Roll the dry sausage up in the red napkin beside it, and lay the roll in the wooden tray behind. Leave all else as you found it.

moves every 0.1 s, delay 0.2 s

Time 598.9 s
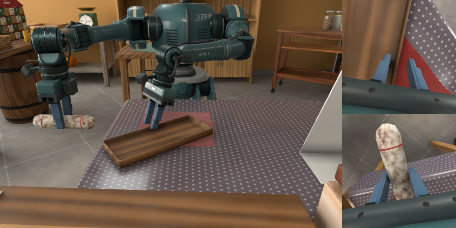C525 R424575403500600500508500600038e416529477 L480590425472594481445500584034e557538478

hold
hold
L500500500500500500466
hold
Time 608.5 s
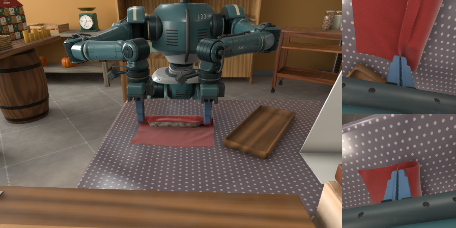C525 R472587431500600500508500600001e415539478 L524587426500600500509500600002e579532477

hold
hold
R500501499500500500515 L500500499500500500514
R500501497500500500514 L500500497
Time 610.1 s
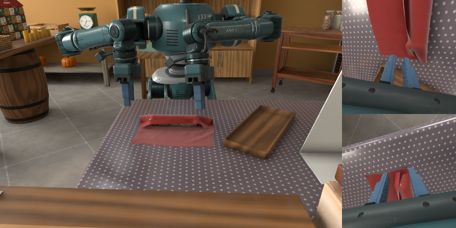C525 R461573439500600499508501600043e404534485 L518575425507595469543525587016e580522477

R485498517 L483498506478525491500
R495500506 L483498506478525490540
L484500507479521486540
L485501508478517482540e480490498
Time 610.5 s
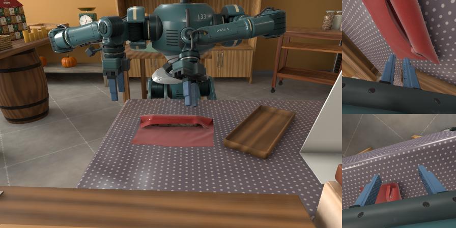C525 R452572449500600499508501600079e395533495 L511573428501579438575541552016e583519478

L486501508477514480540
L487502507477513479540
L488503506477513479538
L488505506478512480500
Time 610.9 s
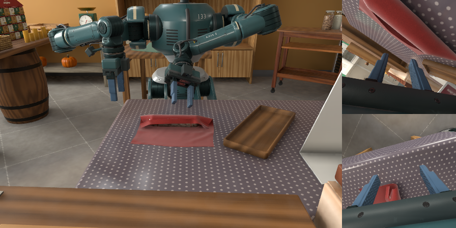C525 R452572450500600500508500600080e395533495 L504574431497554416594530516047e576516478

L490510506484509485500
L493513504491505491500
L497509501
hold
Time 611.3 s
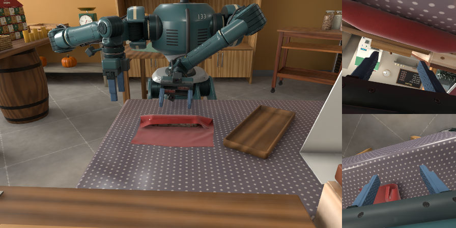C525 R452572450500600500508500600080e395533495 L499576434492527404600503493083e563517477

L501500500500500500500
hold
L500502500
L501509502
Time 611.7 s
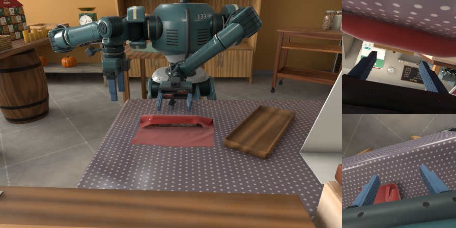C525 R452572450500600500508500600080e395533495 L498578435492524403600499491085e561518477

L501515502
L500512493
L499508482
L499509477
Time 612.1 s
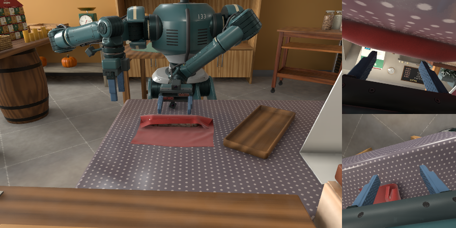C525 R452572450500600500508500600080e395533495 L499582435492524403600499491085e560521477

L499509478
L498507478
L498507478
L498506478
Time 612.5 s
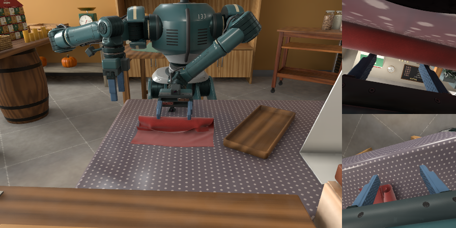C525 R452572450500600500508500600080e395533495 L498582426492522403600499492085e560522477

L498506478
L498506477
L498506477
L498506478
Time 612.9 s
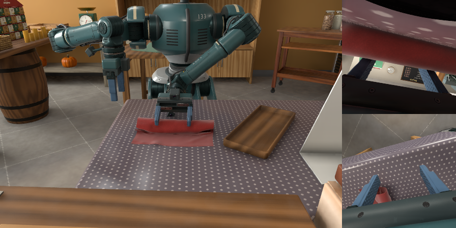C525 R452572450500600500508500600080e395533495 L497583416492523403600499492085e560524477

L499505478
L498505477
L498504478
L499503487
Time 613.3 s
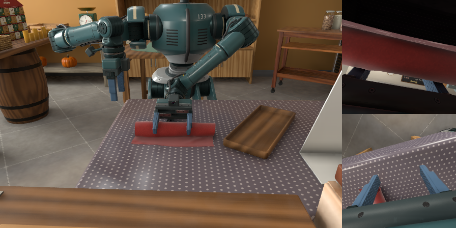C525 R452572450500600500508500600080e395533495 L496584406492524403600499491085e559527477

L500502496
hold
L500501500
L500499500
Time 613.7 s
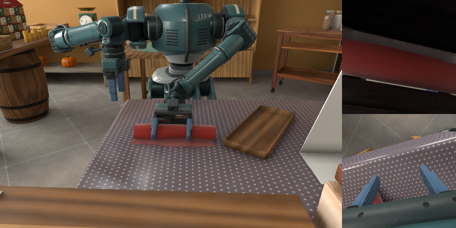C525 R452572450500600500508500600080e395533495 L496585400492524403600499491085e557529477

L501492503e508498499
L501485508e513497498
L501485518
L502489527
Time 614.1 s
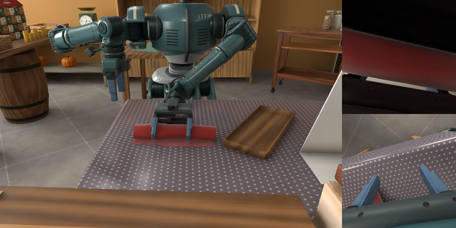C525 R452572449500600500508500600080e395533495 L496584400492524403600499491085e558529477

L503492534
L502494536
L501497523
hold
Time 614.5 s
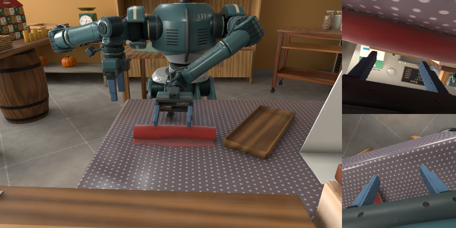C525 R452572450500600500508500600080e395533495 L497579411491524403600499491085e564525477

L500500500
hold
hold
hold
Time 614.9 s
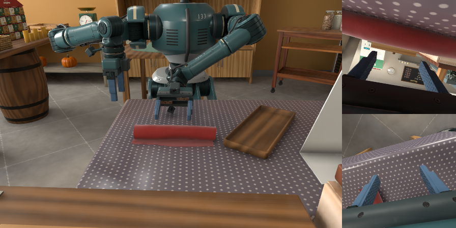C525 R452572450500600500508500600080e395533495 L497578417492524403600499491085e565524477

L500505500
L500514500
L500516495
L499511485
L499510478
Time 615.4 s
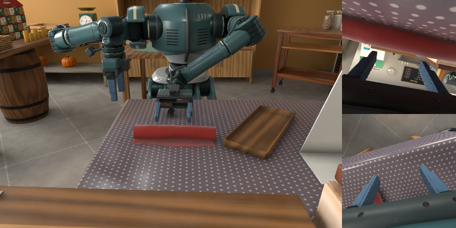C525 R452572450500600500508500600080e395533495 L497581417492524403600499491085e564526477

L499511476
L499509478
L499509478
L499508478
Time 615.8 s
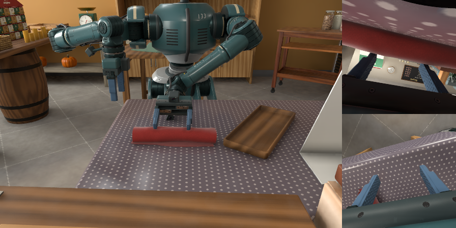C525 R452572450500600500508500600080e395533495 L497582409492522403600499492085e562529477

L499507478
L499507477
L498507477
L499506482
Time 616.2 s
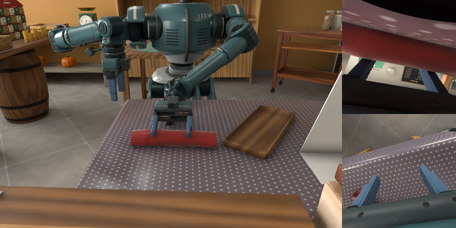C525 R452572450500600500508500600080e395533495 L496583399492523403600499491085e559532477

L499505492
hold
L500503501
hold
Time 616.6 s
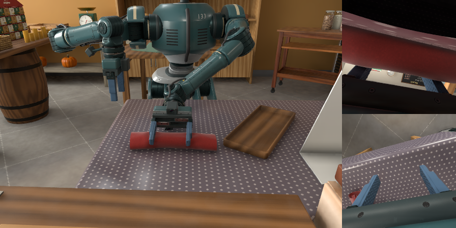C525 R452572450500600500508500600080e395533495 L495584391492524403600499491085e556535478

L500496501
L501482501e511494498
L505471502502498504490e518490497
R500499500 L510473506505495510460e518484497
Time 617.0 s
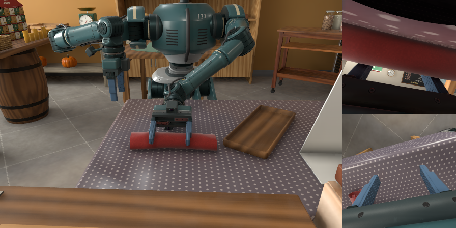C525 R452572450500600500508500600080e395533495 L495582391492524403600499491085e557534478

L516481511508491517460
L523490515511487524462
R509501492 L527494517513485528500
R524502477 L528496519514485528500
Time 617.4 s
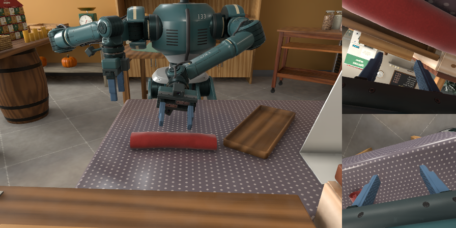C525 R452572450500600500508500600080e395533495 L501572395496532405598519502058e565528476

R535503466 L528498519515485529500
R537503463 L528498519515484529500
R537502463 L528498520515484529500
R538502463 L528498521515485529500
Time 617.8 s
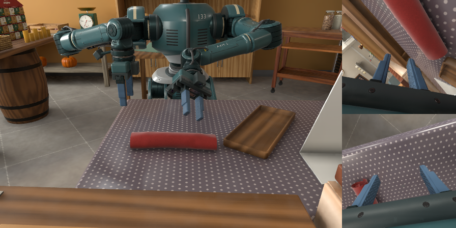C525 R463573439500600500508500600080e403534486 L513570403498551414578555531034e581529477

R538502463 L528498520514485529500e538506513
R538502463 L527499520514484529500
R537503463 L526501520515482527500
R537503462 L527504521516479524500
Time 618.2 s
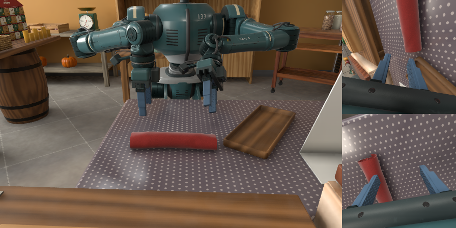C525 R479574423500600501508499600080e423533474 L525569412491566426539571559034e597532482

R532506467 L527506521516476520500
R524510476 L526509520517475518500
R514510486 L526511520517474517500
R506505494 L526512520517473516500
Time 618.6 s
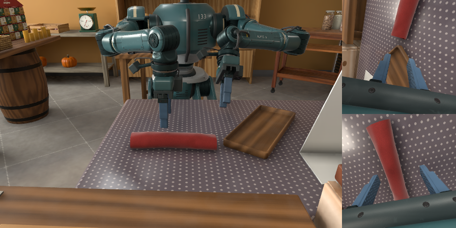C525 R494576408500600501508499600080e446531467 L537570421488579439492560580034e609536488

R501502498 L526512521518473516500
L525512521518474517500
L526512520517474517500e519507518
L526512520517474516500e520506520
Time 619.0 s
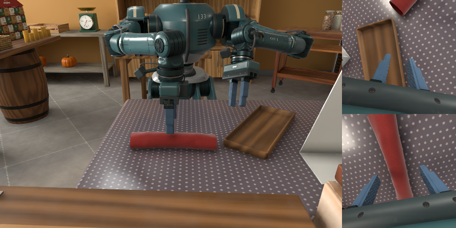C525 R496578406500600500508500600080e453531466 L548575430487589457447530579034e616540493

L519508516513480513500e516504517
L509504508506491506500
hold
R500500500
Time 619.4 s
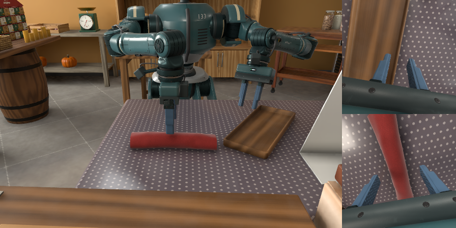C525 R496578405500600500508500600080e453531466 L558579438479594471420501560034e624543502

hold
R500506499 L498507497
R499517498 L496521494501500499500
R498525498500500500488 L494529492
R499523499 L494527493
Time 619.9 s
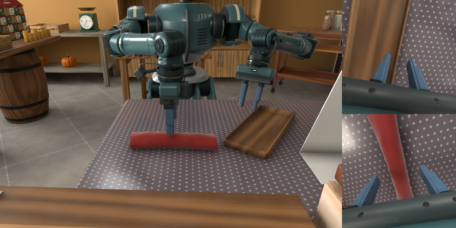C525 R496579405500600500508500600080e453531466 L558581438480594472420501560034e624544502

R499519499 L496519496
R500518500 L498509498
R500514500
R500507500
